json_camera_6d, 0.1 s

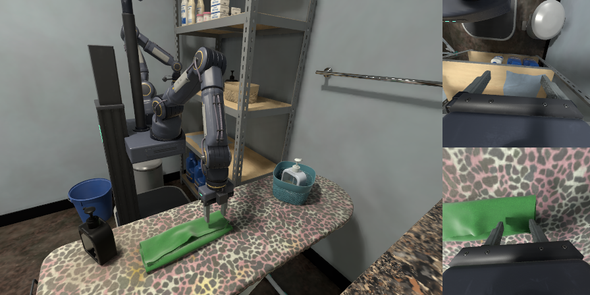R -20 233 715, -4 92 40, 84 -18 51, 56. L -303 -327 1443, -5 91 41, -53 -37 77, 110. Camera 1197, 4 -91 -41
{"right": {"position": [-0.020, 0.233, 0.715], "rotation": [-0.542, -0.358, 0.760, 0.840, -0.185, 0.511], "gripper": 0.056}, "left": {"position": [-0.303, -0.327, 1.443], "rotation": [-0.849, 0.178, -0.497, -0.526, -0.368, 0.767], "gripper": 0.110}}

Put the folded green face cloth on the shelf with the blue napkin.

{"right": {"position": [-0.021, 0.238, 0.717], "rotation": [-0.542, -0.358, 0.760, 0.839, -0.185, 0.511], "gripper": 0.056}, "left": {"position": [-0.302, -0.327, 1.443], "rotation": [-0.849, 0.178, -0.497, -0.526, -0.367, 0.767], "gripper": 0.110}}
